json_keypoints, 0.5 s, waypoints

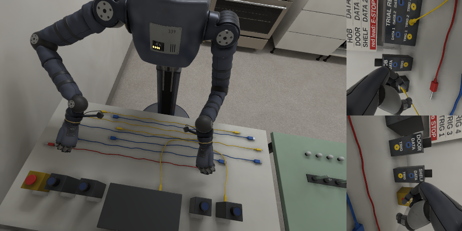R 518 -383 91, 24 -60 -77, 93 37 0, 12, tips 15 28 124, 15 66 125, 7 44 74, -10 40 66, -21 39 59. L 514 280 86, 22 60 -77, -94 35 0, 12, tips 15 -28 124, 15 -66 125, 6 -43 74, -10 -41 66, -22 -39 59. Base. Camera 698 86 850, -49 -1 -87, -14 99 7
{"right": {"points": [489.6, -311.5, 183.2, 503.5, -389.1, 91.3, 533.4, -377.2, 91.5], "thumb": [15.3, 27.8, 124.3], "index": [15.1, 66.3, 125.5], "middle": [6.6, 43.6, 74.2], "ring": [-9.6, 40.5, 65.7], "little": [-20.9, 38.7, 59.2]}, "left": {"points": [486.8, 208.3, 178.6, 498.8, 285.7, 86.3, 528.4, 274.6, 86.3], "thumb": [14.8, -27.9, 124.5], "index": [15.1, -65.7, 125.0], "middle": [6.2, -43.3, 73.8], "ring": [-10.3, -40.6, 66.4], "little": [-21.7, -39.2, 59.4]}, "base": [0.0, 0.0, 0.000]}

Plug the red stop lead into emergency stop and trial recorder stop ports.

{"right": {"points": [501.9, -409.6, 143.2, 488.2, -487.3, 51.4, 520.2, -486.4, 51.4], "thumb": [15.5, 28.7, 124.3], "index": [14.9, 66.3, 125.5], "middle": [6.6, 43.7, 74.4], "ring": [-9.6, 40.5, 65.8], "little": [-20.7, 38.7, 59.2]}, "left": {"points": [498.4, 182.1, 144.1, 485.3, 259.8, 52.2, 517.0, 258.7, 52.2], "thumb": [15.0, -27.9, 124.5], "index": [15.0, -65.3, 125.0], "middle": [6.1, -43.5, 74.1], "little": [-21.0, -39.3, 58.9]}, "base": [0.4, 0.0, -0.001]}
